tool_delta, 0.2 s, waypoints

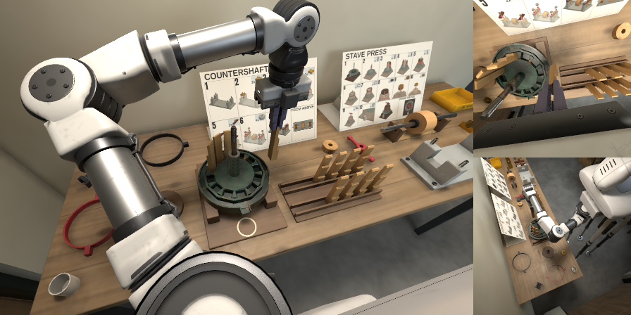R 100 334 396, 1 100 0, 95 -1 32, 7. Base. Camera 1417, 0 76 65, 100 0 0

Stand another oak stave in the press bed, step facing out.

R515476496501501466493 B500500500
